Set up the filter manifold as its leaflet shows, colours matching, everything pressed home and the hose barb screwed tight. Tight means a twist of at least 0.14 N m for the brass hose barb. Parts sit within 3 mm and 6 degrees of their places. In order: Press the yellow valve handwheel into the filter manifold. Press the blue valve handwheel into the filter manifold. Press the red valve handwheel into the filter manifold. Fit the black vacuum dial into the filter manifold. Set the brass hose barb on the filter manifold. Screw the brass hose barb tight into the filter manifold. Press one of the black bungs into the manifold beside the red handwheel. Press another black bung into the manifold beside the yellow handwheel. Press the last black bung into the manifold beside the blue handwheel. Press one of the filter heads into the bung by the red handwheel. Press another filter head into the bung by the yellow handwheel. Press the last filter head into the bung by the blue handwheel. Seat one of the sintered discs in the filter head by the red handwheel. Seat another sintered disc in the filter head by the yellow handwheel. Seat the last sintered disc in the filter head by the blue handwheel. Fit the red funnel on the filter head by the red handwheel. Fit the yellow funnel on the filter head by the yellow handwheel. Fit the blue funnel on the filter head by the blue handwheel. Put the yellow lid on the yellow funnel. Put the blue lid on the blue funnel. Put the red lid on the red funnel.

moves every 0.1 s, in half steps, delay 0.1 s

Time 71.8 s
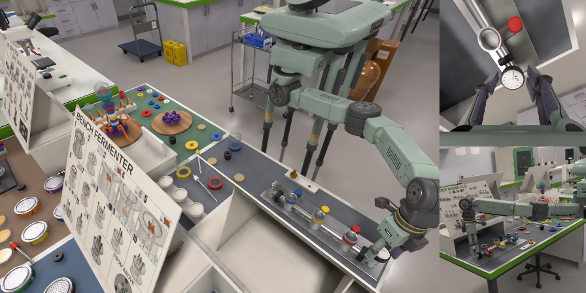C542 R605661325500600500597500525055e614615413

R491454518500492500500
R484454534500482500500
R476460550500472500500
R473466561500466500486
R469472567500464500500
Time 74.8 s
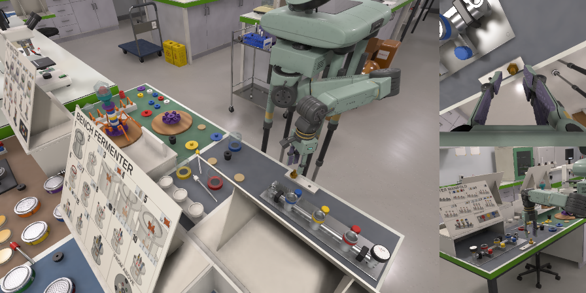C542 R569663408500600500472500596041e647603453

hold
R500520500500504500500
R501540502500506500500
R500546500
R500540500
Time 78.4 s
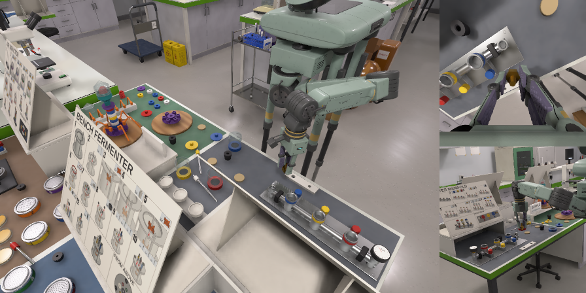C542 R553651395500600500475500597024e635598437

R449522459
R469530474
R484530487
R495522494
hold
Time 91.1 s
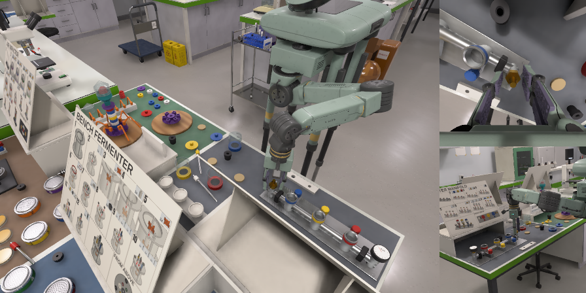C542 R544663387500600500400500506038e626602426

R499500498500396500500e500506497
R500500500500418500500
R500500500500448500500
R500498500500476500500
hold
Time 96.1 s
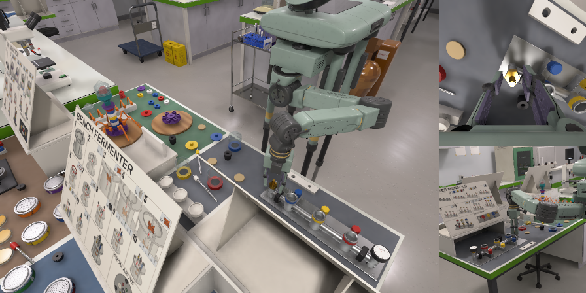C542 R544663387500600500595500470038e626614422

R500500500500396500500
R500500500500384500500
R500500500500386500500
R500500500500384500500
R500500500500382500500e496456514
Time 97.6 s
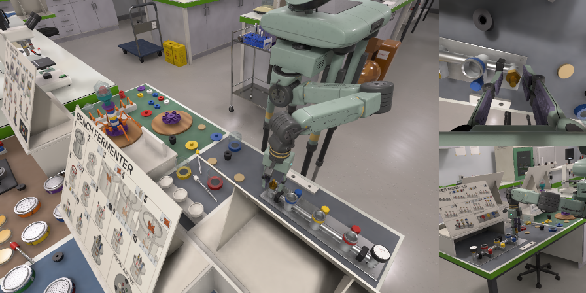C542 R543663387500600500411500545038e625602426

R500500500500384500500e500506497
R500500500500386500500e500500500
R500500500500406500500
R500500500500430500500e498496501
R500500500500462500500
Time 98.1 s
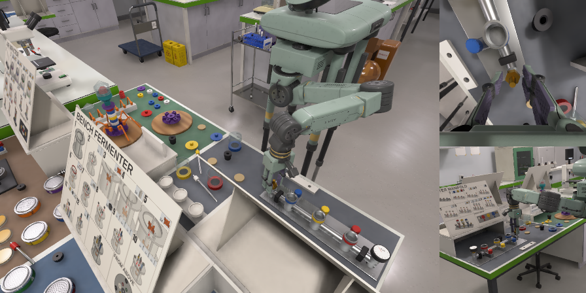C542 R544663387500600500412500452038e625601426

hold
R500500500500498500500
R500500500500500500478
R500500500
hold
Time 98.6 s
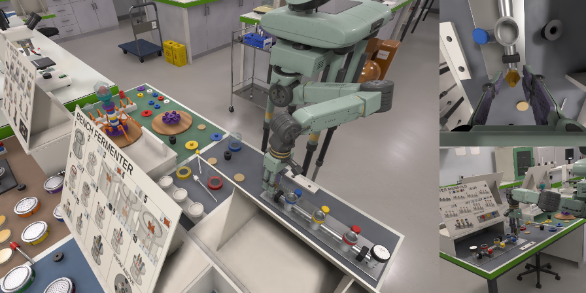C542 R544663387500600500422500437038e625602426

hold
hold
hold
hold
hold
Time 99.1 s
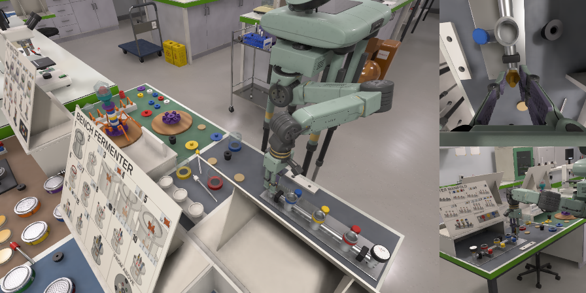C542 R544663387500600500422500438024e625602426

R500500500500504500500
R500500500500524500500
R500500500500550500490
R500498500500580500500
R500498500500604500500
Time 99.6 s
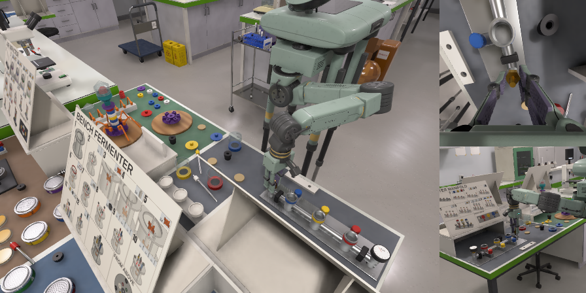C542 R544663387500600500412500452024e626603425

R500498500500614500500e503540487
R500500500500616500500
R500500500500614500500
R500500500500618500500
R500498500500616500500
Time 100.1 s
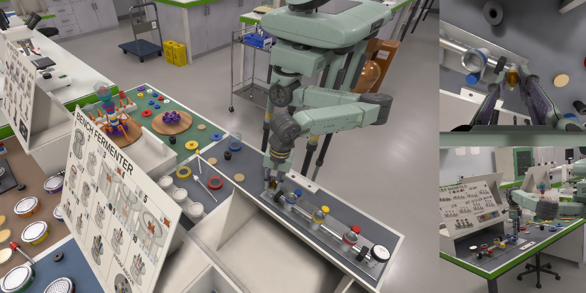C542 R544663387500600500411500546024e626612422

R502498499500616500500
R502498499500616500500e503504500
R502498499500614500500e503492503
R502498499500616500500
R502498499500616500500e500500500
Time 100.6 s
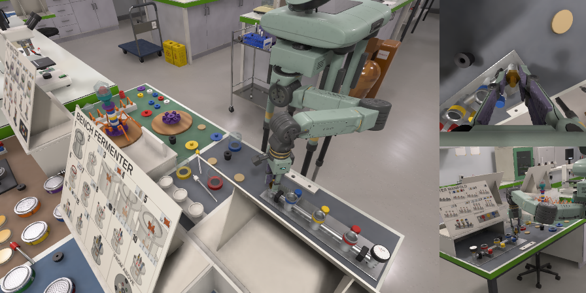C542 R544663387500600500496500600024e626616421

R502498499500618500500e503492503
R503498497500616500500
R503498497500614500500e503508500
R502498499500614500500e500490503
R502498499500614500500
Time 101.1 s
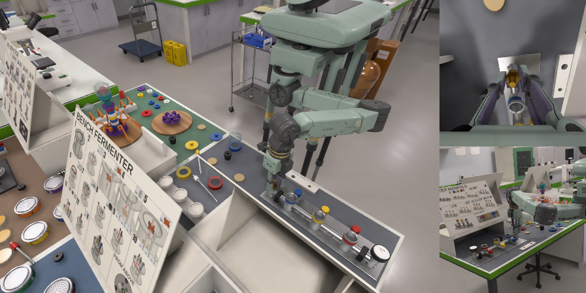C542 R544663387500600500585500553024e626617421

R502498499500614500500
R502498499500594500500e501496502
R502498499500570500500e499474506
R502498499500538500500
R502498499500514500500
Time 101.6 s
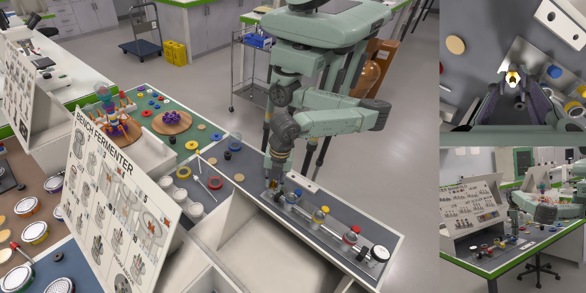C542 R544664387500600500595500470024e626616421

hold
R502498499500500500500
hold
hold
R502498499500498500514
hold
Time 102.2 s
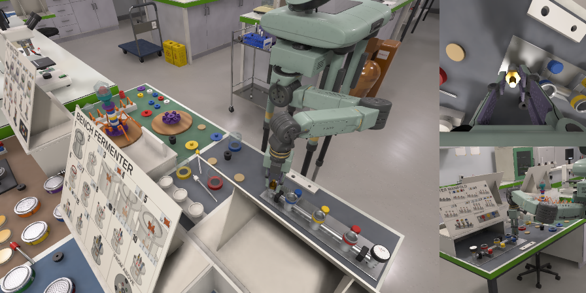C542 R544664387500600500593500463024e626615422

hold
hold
hold
hold
R500500500500496500500
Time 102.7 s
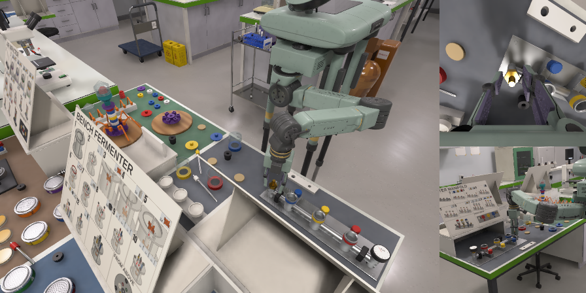C542 R544663387500600500593500464038e626615422

R500500500500476500500
R500500500500450500500
R500500500500420500500
R499500498500398500500
R497500500500386500500e499462511
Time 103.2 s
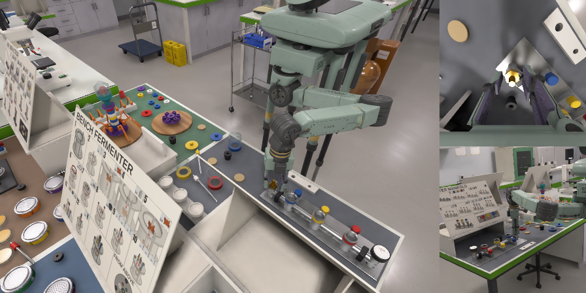C542 R544663387500600500600500506038e626613422

R498500501500386500500
R501500502500382500500
R502498499500384500500
R502500499500382500500e501482507
R500500500498386501500e503498503
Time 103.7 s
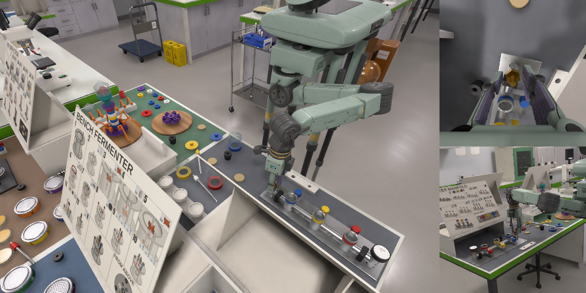C542 R544663387500600500546500589038e625603425

R500500500498384501500e501498502
R500498500500384500500e502504499
R500498500500382500500
R500502500500386500500e500500500
R500500500500384500500e499502498
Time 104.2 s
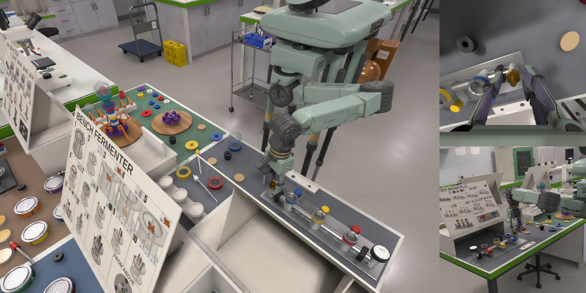C542 R544663387500600500446500584038e625602426

R500500500500384500500e500500500
R500500500500382500500e500502500
R500500500500384500500
R500500500500384500500e502506499
R500498500500386500500e502504499
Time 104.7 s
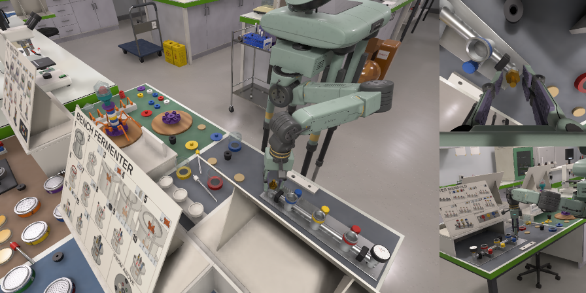C542 R544663387500600500400500496038e625602426

R498500501500406500500
R498500501500430500500e498494501
R498500501500460500500
hold
hold
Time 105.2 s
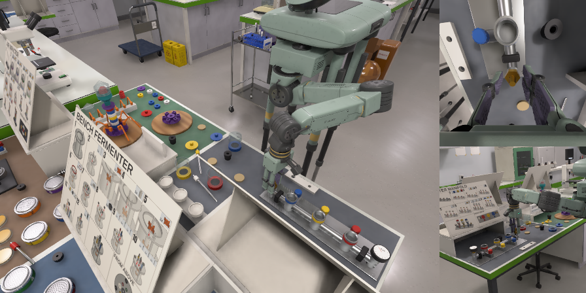C542 R543663387500600500422500437038e625602426

R500500500500502500478
hold
R500500500500500500500
hold
hold
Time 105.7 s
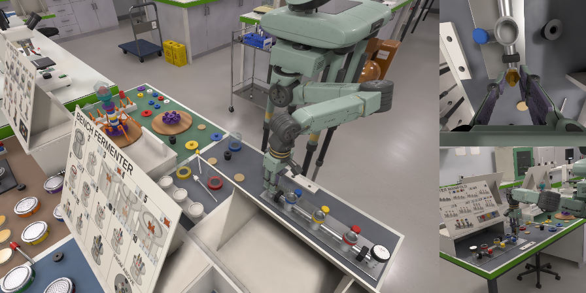C542 R543663387500600500422500437025e625601426

hold
hold
hold
R500500500500506500500
R500500500500530500500
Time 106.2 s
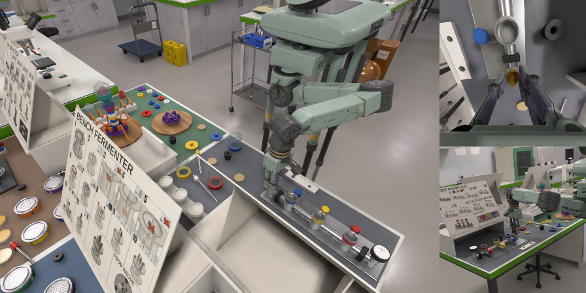C542 R543663387500600500422500438024e625601426

R500500500500560500500
R500500500500588500500e503536487
R500500500500606500500
R500500500500614500500
R502500499500618500500
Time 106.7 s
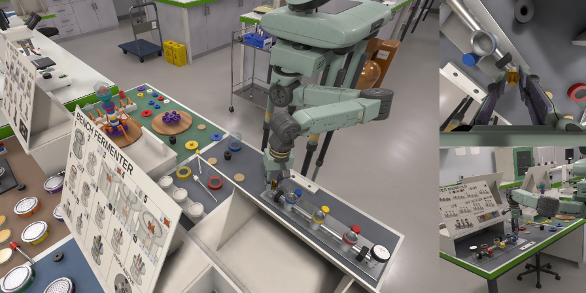C542 R544663387500600500400500501024e626608424

R502500499500616500500
R502500499500616500500
R502500499500618500500
R500500500500616500500
R500500500500616500500e500500500
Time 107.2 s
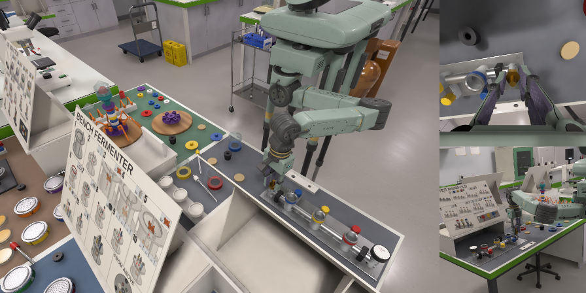C542 R544663387500600500451500587024e626616421

R500500500500616500500
R500500500500616500500
R500500500500616500500e498492501
R500498500500616500500e501484504
R500498500500616500500
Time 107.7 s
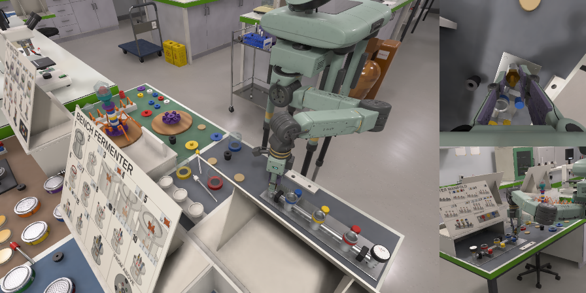C542 R544663387500600500551500586024e626617421

R502498499500616500500e500502500
R500498500500616500500e498490501
R500498500500614500500
R500498500500612500500e500510497
R500498500500602500500e498490501
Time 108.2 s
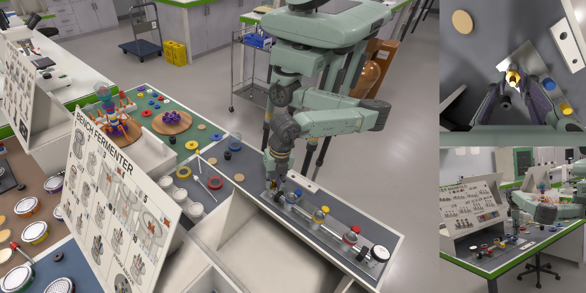C542 R544663387500600500600500501024e626617421

R500498500500582500500e501484504
R502498499500546500500
R500500500500522500500
hold
hold
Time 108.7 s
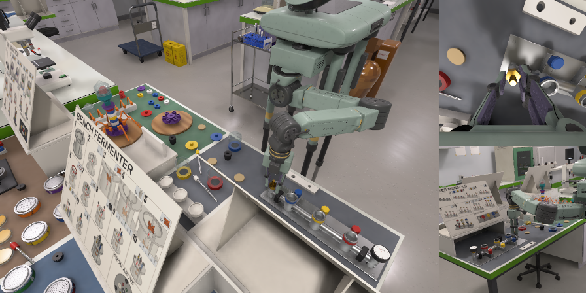C542 R543663387500600500589500455025e626616421

R503500500500516500500
R503500500500530500500
R503500500502524499500
hold
hold
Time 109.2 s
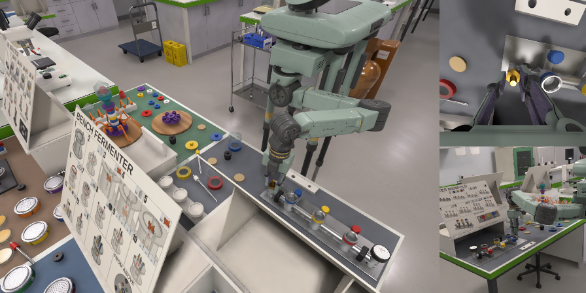C542 R543663387500600501582501443025e626617421

R503500500499502498514
hold
hold
hold
R500496500
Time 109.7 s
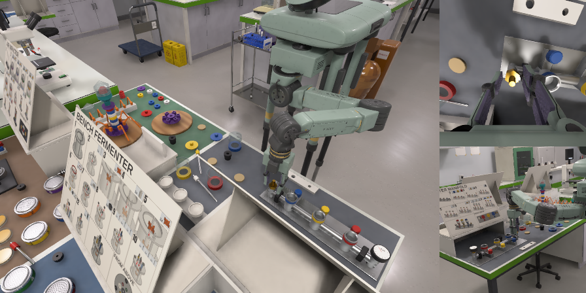C542 R544663387500600500582500442039e626616421

R500478500
R500458500
R493448504
R482448512500500500509
R457462530
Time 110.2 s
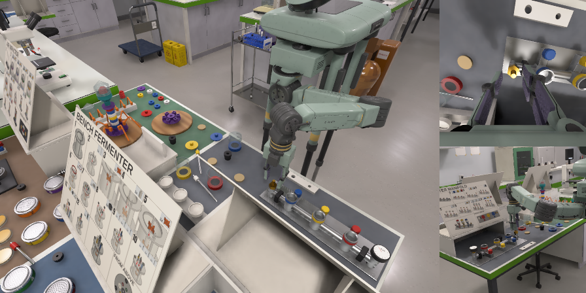C542 R543655387500600500582500442039e625613421

R434476549500498500500
R417488563500496500500
R414494568501492502500e442470473
R409496572501490502500
R406496572501488502500
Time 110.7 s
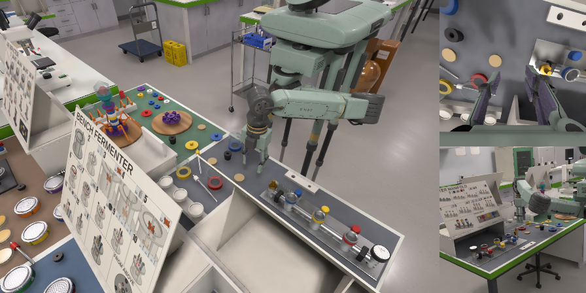C542 R524650401500600500584500446048e614606416

R408498570500488500500
R408498567500486500500
R409498569501484502500
R411498568501484502500e406498476
R414502565501484502500e405506479
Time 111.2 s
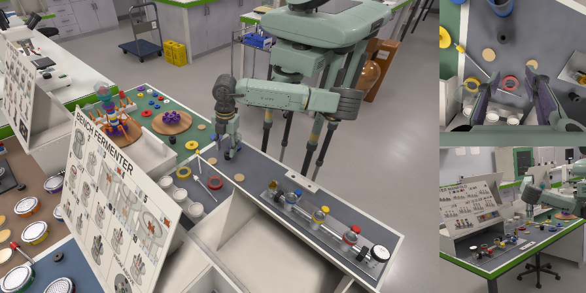C542 R501649420501600500590499456048e592598409

R414504565501484502500
R412504566500484503500e398500493
R410504571500484503500e391514493
R412510569500484500500e392510503
R410514571500486500500e393494518
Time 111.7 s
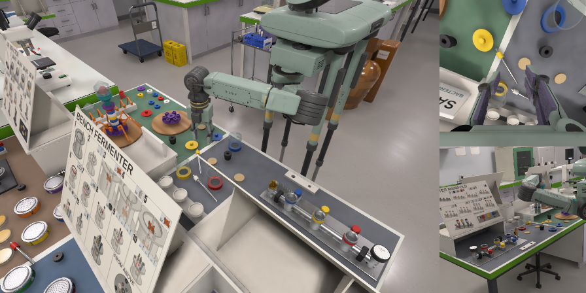C542 R478650437500600500595500470048e565599406

R407514573500488503500e392492526
R409514572500488503500e394514525
R411518568500490503500e392534526
R414524565501494502500
R426530555501496502500
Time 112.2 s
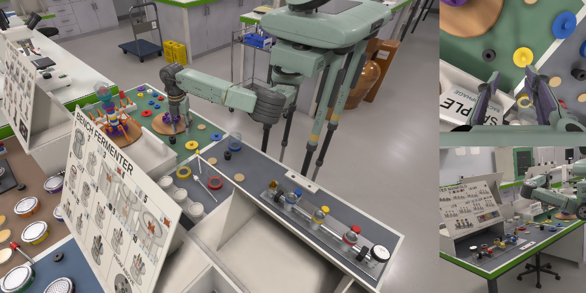C542 R452655458501600500598499481048e530602414

R439532545
R460534527
R477530513
R491518502
hold
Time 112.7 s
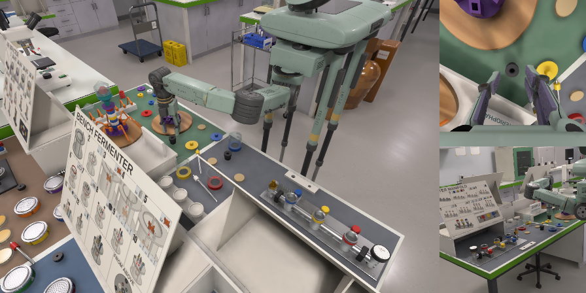C542 R442662465500600500598500482048e521605419

hold
hold
R500516497
R500532497
R500538497
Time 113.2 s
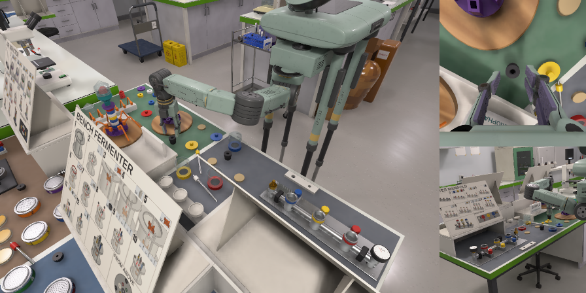C542 R443665464500600501598500482048e520606419

R500530497
R500520500
R500514500
hold
hold
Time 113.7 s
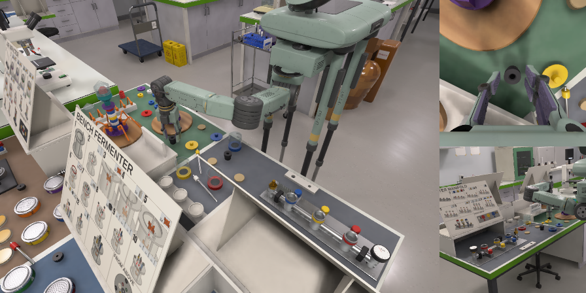C542 R442671464500600501598500482048e520610418

hold
R500500500500500500475
hold
hold
hold
hold
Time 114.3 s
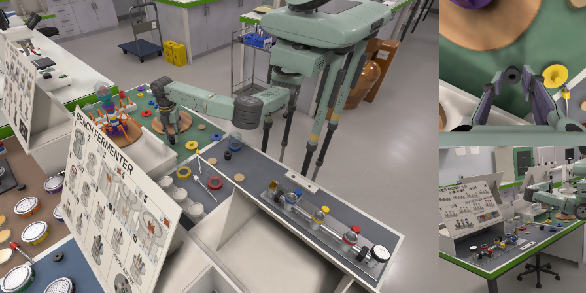C542 R442671464500600501598500482032e520610418

hold
hold
hold
R500494500500500500490
R499484498
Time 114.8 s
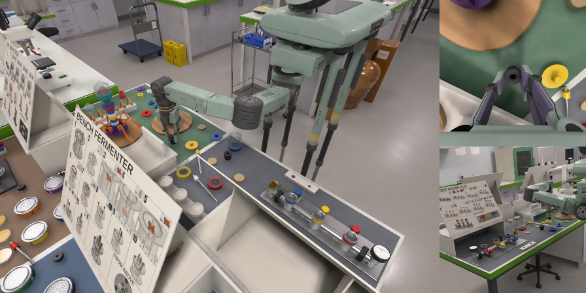C542 R442671464500600501598500482030e520610418

R499476498
R500474500
R500478500
R498488501
R498496501
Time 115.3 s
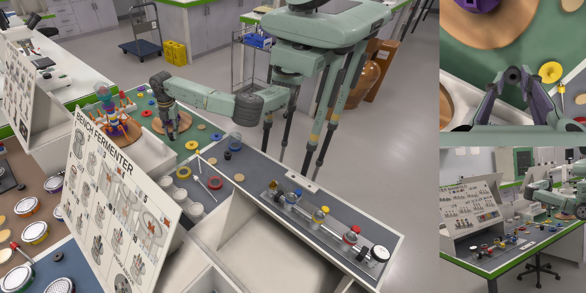C542 R442665464500600501598500482030e521607418

hold
hold
R505480496
R514460491
R534448475
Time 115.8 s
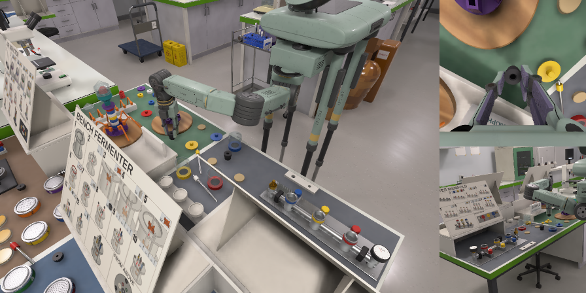C542 R443663463500600501598501482030e521607418

R556450454499498498500
R573462435
R580476427
R584488423
R587492424502498499500
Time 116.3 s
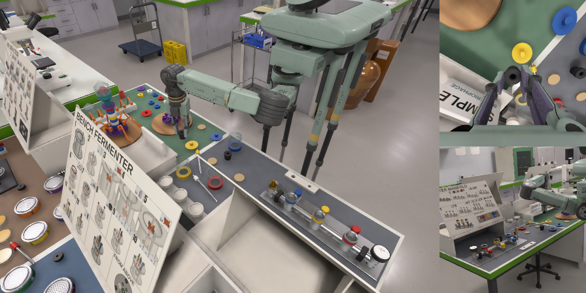C542 R459653449499600500598501482030e538602411

R591494425
R591492428499496498500
R589492432499496498500
R585490433500496497500
R585490428
